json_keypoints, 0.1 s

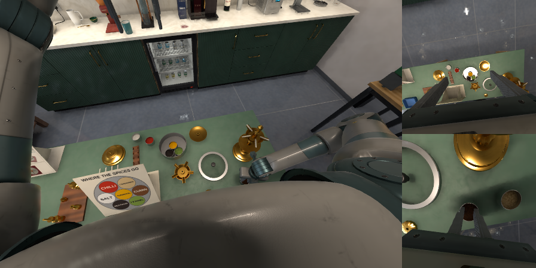R 224 -306 40, 0 0 -100, -33 -94 0, 27. L 733 77 639, 0 0 -100, 0 -100 0, 128. Base. Head -12 60. Camera 121 -16 865, 49 -10 -87, -21 -98 0
{"right": {"points": [224.5, -305.8, 160.1, 231.8, -283.5, 40.0, 216.1, -328.2, 40.1]}, "left": {"points": [733.7, 76.5, 758.8, 733.5, 2.8, 638.6, 733.3, 150.8, 639.0]}, "base": [0.0, 0.0, 0.000], "head": [-0.211, 1.045]}

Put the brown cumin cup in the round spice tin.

{"right": {"points": [227.0, -300.8, 177.5, 235.5, -276.0, 57.4, 217.9, -325.9, 57.5]}, "left": {"points": [733.9, 76.6, 758.8, 733.6, 2.9, 638.6, 733.5, 150.9, 639.0]}, "base": [0.1, -0.1, 0.000]}
